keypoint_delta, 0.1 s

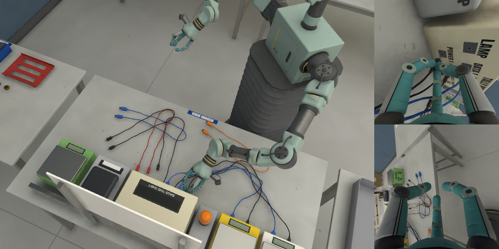R -10 1146 1181, -70 67 -24, 64 74 22, 27, tips 0 -21 146, 19 11 147, -18 11 147. L 65 1318 458, -55 54 -64, 2 -75 -66, 4, tips 0 5 143, 12 -4 145, -11 -5 145. Base. Camera 1369, 4 85 52, 100 -5 0

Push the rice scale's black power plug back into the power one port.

R500500500501500500501500500 L497500498503495493502506502t500486491i473512481m525513482 B500500500
